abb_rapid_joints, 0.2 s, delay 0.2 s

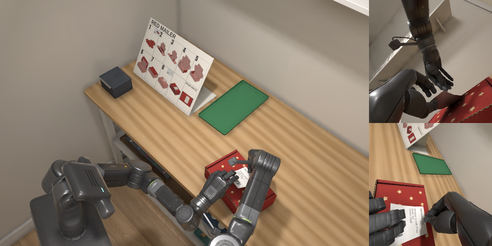R joints 104 7 -83 43 100 -67 -22, 679 0 928, -3 -5 -100, 55 83 -6, 0, tips 13 56 119, 21 47 124, 3 51 124, -12 51 122, -28 53 109. L joints 59 6 -70 99 128 92 -112, 598 4 929, 85 30 -43, -44 -5 -90, 12, tips 15 -33 124, 24 -60 126, 7 -60 125, -10 -41 65, -21 -40 59. Torso joints 185. Base. Camera 148 -468 2045, 30 55 -78, 88 -48 -1
T_ROB_R: MoveAbsJ [104.1,7.1,-83.5,42.8,100.0,-66.6,-22.3], vmax, fine, tool0;
T_ROB_R: g_MoveTo 0.0;
T_ROB_R: Set_thumb [13.4,56.1,119.3];
T_ROB_R: Set_index [20.9,46.9,124.0];
T_ROB_R: Set_middle [3.2,50.8,124.5];
T_ROB_R: Set_ring [-12.4,51.2,121.8];
T_ROB_R: Set_little [-27.8,52.5,109.4];
T_ROB_L: MoveAbsJ [58.8,6.4,-70.4,98.8,128.5,91.6,-112.3], vmax, fine, tool0;
T_ROB_L: g_MoveTo 12.4;
T_ROB_L: Set_thumb [15.3,-33.0,124.4];
T_ROB_L: Set_index [23.9,-60.5,125.5];
T_ROB_L: Set_middle [6.6,-60.4,124.9];
T_ROB_L: Set_ring [-9.6,-40.6,65.5];
T_ROB_L: Set_little [-21.3,-39.5,59.2];
Set_torso [185.2];
Set_base [0.0,0.0,0.0];

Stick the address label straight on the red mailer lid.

T_ROB_R: MoveAbsJ [104.5,6.3,-85.8,42.6,102.5,-68.2,-25.4], vmax, fine, tool0;
T_ROB_R: g_MoveTo 0.3;
T_ROB_R: Set_thumb [18.2,74.2,108.4];
T_ROB_R: Set_index [19.3,32.3,117.1];
T_ROB_R: Set_middle [4.9,42.8,120.3];
T_ROB_R: Set_ring [-12.4,51.8,121.9];
T_ROB_R: Set_little [-27.7,52.5,109.4];
T_ROB_L: MoveAbsJ [58.2,5.8,-68.2,99.4,133.2,92.2,-115.3], vmax, fine, tool0;
T_ROB_L: g_MoveTo 13.5;
T_ROB_L: Set_thumb [15.3,-32.0,124.4];
T_ROB_L: Set_index [24.0,-60.8,125.6];
T_ROB_L: Set_middle [6.6,-60.5,124.8];
T_ROB_L: Set_ring [-9.6,-40.6,65.6];
T_ROB_L: Set_little [-21.2,-39.5,58.6];
Set_torso [183.8];
Set_base [-0.1,-0.1,0.0];
